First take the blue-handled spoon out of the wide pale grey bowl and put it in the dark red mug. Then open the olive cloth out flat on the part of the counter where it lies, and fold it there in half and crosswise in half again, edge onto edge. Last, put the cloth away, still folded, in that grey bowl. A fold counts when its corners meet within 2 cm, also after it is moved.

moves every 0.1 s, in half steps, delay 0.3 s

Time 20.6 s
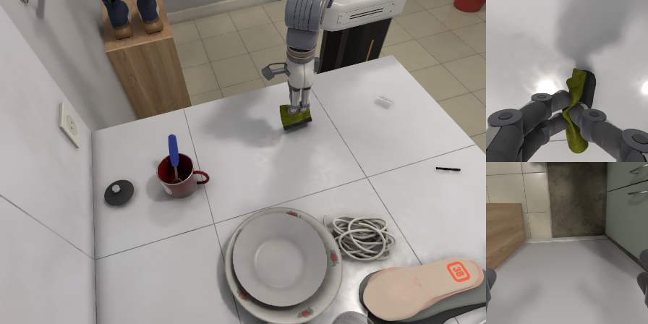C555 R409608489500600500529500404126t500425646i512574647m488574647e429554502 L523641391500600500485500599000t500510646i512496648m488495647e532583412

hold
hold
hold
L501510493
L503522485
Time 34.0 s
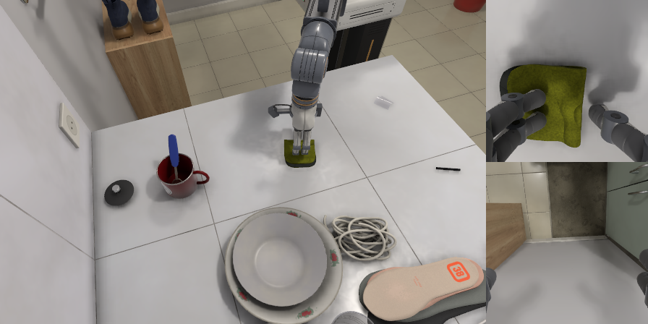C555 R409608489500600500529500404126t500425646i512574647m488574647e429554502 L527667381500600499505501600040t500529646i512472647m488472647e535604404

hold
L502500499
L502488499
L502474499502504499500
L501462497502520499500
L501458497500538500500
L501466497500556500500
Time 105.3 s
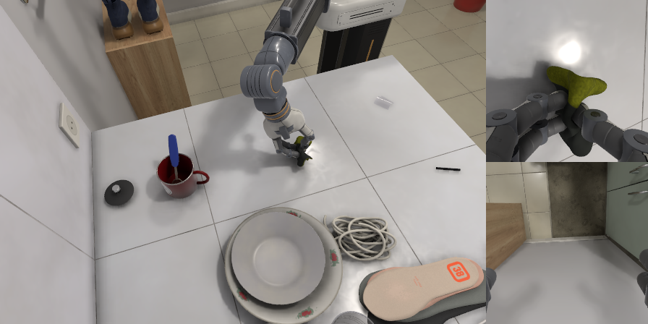C555 R409608489500600500529500404126t500425646i512574647m488574647e429554502 L525661371543590502590457505000t500511645i512493646m488494646e510604390

L504500500500500491500
hold
hold
hold
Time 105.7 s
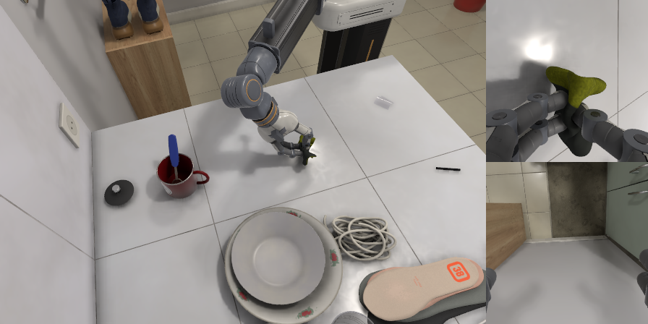C555 R409608489500600500529500404126t500425646i512574647m488574647e429554502 L526660371557582503582443504000t500511645i512494646m488494646e504607390

L496512497502500499500
L492522497
L487526497502500504500
L485522497500500509500
L480516497499500516500
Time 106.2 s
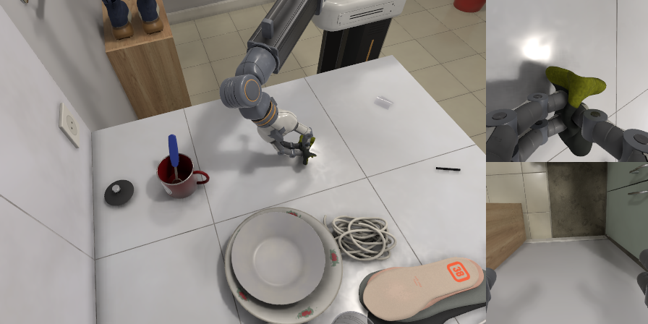C555 R409608489500600500529500404126t500425646i512574647m488574647e429554502 L525661371557582503582443504000t500511645i512494646m488494646e503609389

L479512497499500521500
L483508497498500528500
L487506497498500532500
L490504498499500537500
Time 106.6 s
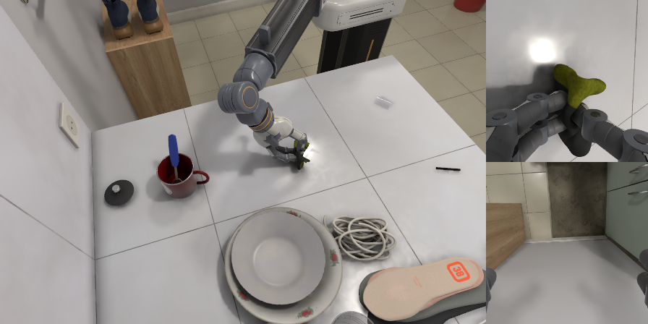C555 R409608489500600500529500404126t500425646i512574647m488574647e429554502 L521665371551586503586449504000t500511645i512494646m488494646e503609389

L490502498499500537500
L493504499499500537500
L495506498499500537500
L496506497498500535500
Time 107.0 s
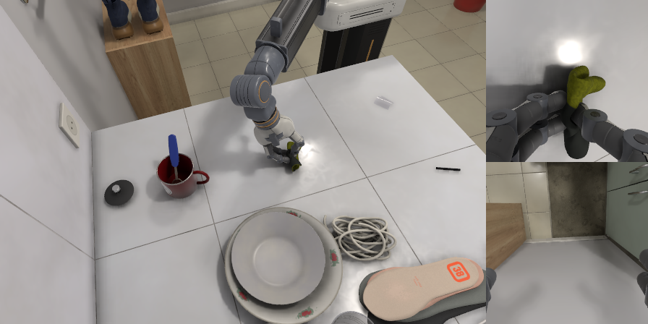C555 R409608489500600500529500404126t500425646i512574647m488574647e429554502 L518666370530595502595470504000t500511645i512493646m488494646e512605390

L496506497498500530500
hold
L500504500501500506500
hold
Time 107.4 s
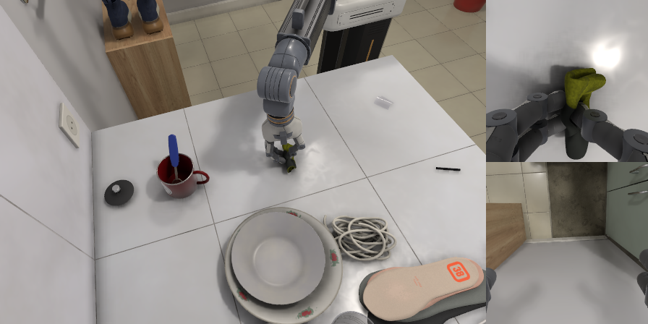C555 R409608489500600500529500404126t500425646i512574647m488574647e429554502 L516667370505600500600495505000t500510645i512493646m488493646e523604392

hold
L501504497
L499506498498500501500t500486492i500510494m500509494
L497506499t500501498i500496499m500496499
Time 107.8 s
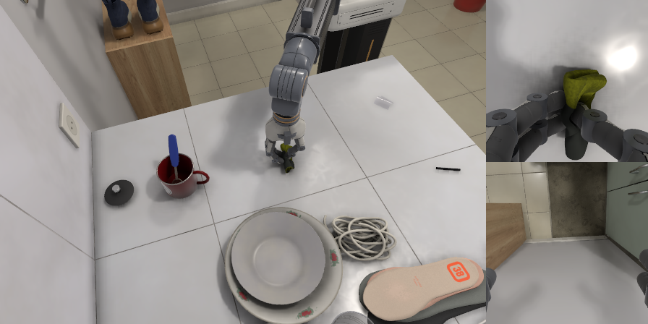C555 R409608489500600500529500404126t500425646i512574647m488574647e429554502 L515667370500600501600500505000t500510645i512493647m488493646e524604392

L495504498t500512500i500487500m500486500
L493504499t500514501i500485500m500485501
L495502498t500514502i500487501m500487501
L495502498501500502500t500510502i500494501m500494501
L496502497500500504500t500507501i500499500m500499500
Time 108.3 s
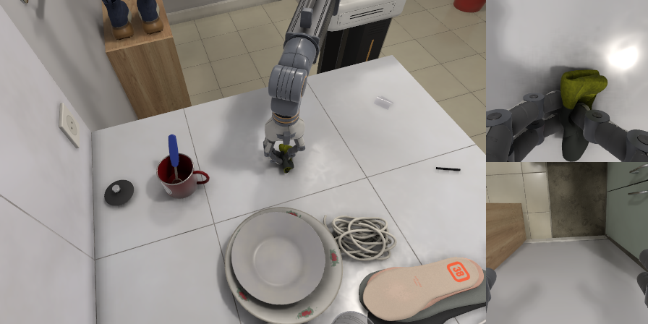C555 R409608489500600500529500404126t500425646i512574647m488574647e429554502 L514668370500600500600500505013t500515644i512486646m488486646e524605392

L497500499500500513500t500505501
L499500498500500522500t500503501i500501500
L504500498499500530500t500501501
L508498498499500537500t500499500
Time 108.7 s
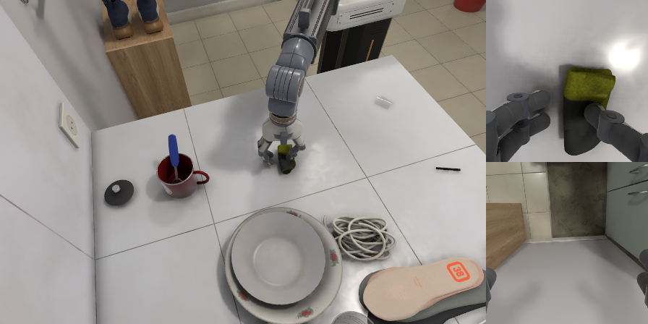C555 R409608489500600500529500404126t500425646i512574647m488574647e429554502 L513667370498600500600502505032t500526645i512477647m488477647e524604392

L509500500498500539500t500498500
L509500500498500539500t500498500
L506502499498500526500t500498501
L504504498499500512500t500499501
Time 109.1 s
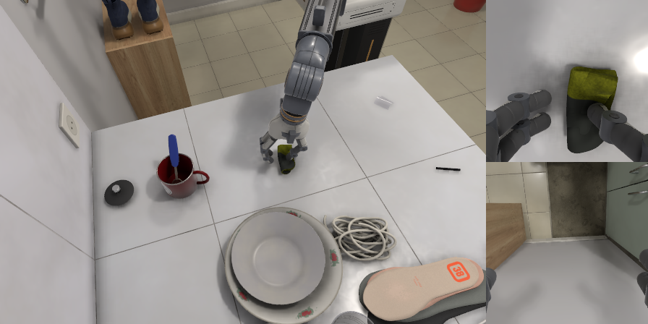C555 R409608489500600500529500404126t500425646i512574647m488574647e429554502 L513666370477597499597523505032t500527646i512478647m488478646e536605393

hold
hold
L504502498501500511500t500496500i500504500m500504500
L506502499499500521500t500495500i500505500m500510500
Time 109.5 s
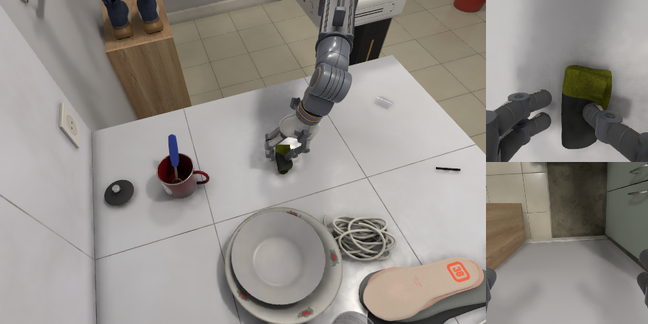C555 R409608489500600500529500404126t500425646i512574647m488574647e429554502 L513665370463593498593537505028t500523646i512478647m488478646e542606394

L511502499499500525500t500495500i500505500m500505500
L513500498499500525500t500495500i500505500m500505500
L511500499499500521500t500496500i500505500m500503500
L509502500499500512500t500495499i500504499m500505499
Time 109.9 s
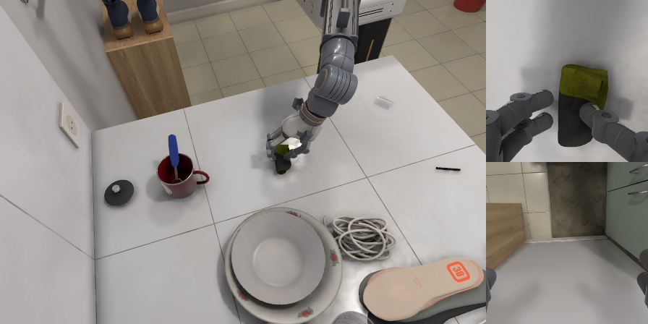C555 R409608489500600500529500404126t500425646i512574647m488574647e429554502 L514665370455589498589545505019t500518645i512481647m488483647e548609394

L506504499499500503500t500499500i500503500m500502500
L505506497501500493500t500496499i500504499m500503499
L499508498501500479500t500501500i500501500m500500501
L495508498502500468500
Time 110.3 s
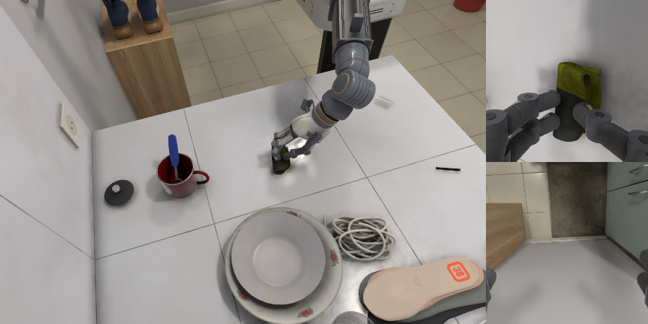C555 R409608489500600500529500404126t500425646i512574647m488574647e429554503 L515665370445583497583555504009t500513645i512486646m488488646e553611395

L493508499503500462500t500502501
L495508498502500461500t500502501
L495510498502500461500
L495510498502500461500
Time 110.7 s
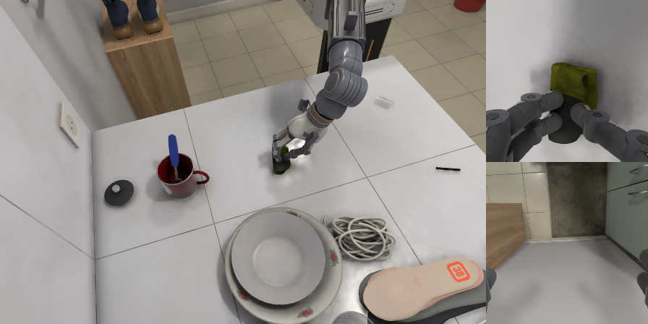C555 R409608489500600500529500404126t500425646i512574647m488574647e429554502 L515666370459591498591541505007t500512644i512488646m488488647e544607394

L495512498503500462500t500504502
L496514497503500467500t500505502
L499514498502500474500t500506503
L499516498502500481500t500507503m500499500
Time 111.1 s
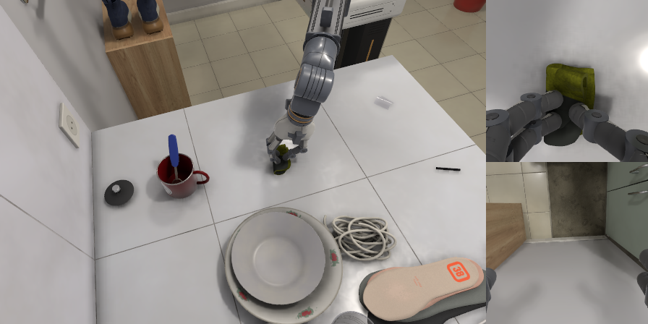C555 R409608489500600500529500404126t500425646i512574647m488574647e429554502 L514667370486599499599514505006t500510644i512488646m488488647e529605392

Li500499501
L504516498500500496500i500498501
Lt500506503i500497502m500497501
hold
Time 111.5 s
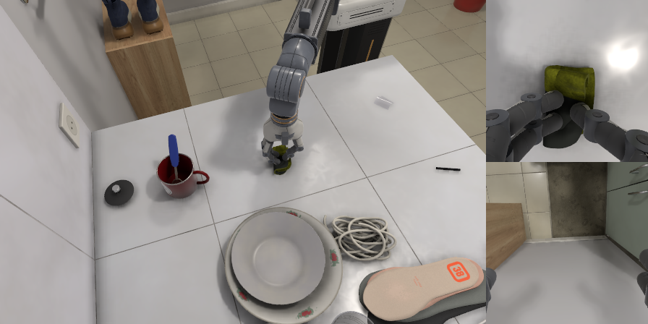C555 R409608490500600500529500404126t500425646i512574647m488574647e429554502 L514668370502600500600498505006t500512645i512489645m488489646e522605391

Lt500507502i500496502m500496501
Lt500507502i500496502
L506516499502500504500t500511502i500492502m500492502
L509514500501500520500t500513502i500489502m500490502
L512512501501500538500t500513502i500488503m500489502
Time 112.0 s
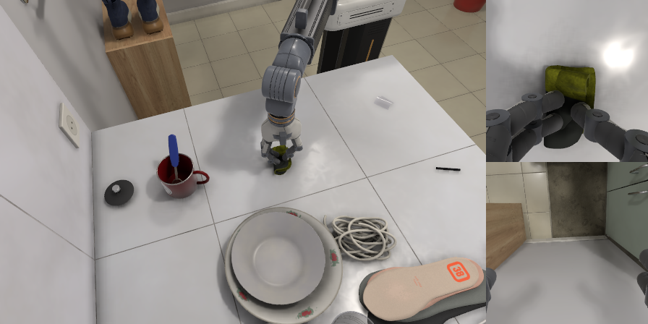C555 R409608490500600500529500404126t500425646i512574647m488574647e429554502 L514668370503600500600497505007t500513645i512489646m488489645e521605392

L510506502499500543500t500514502i500488503m500489502
L507502501499500543500t500514503i500490502m500491502
L506500499499496541500t500513503i500499499m500498500
L508500498496488540500t500511503i500504499m500504500
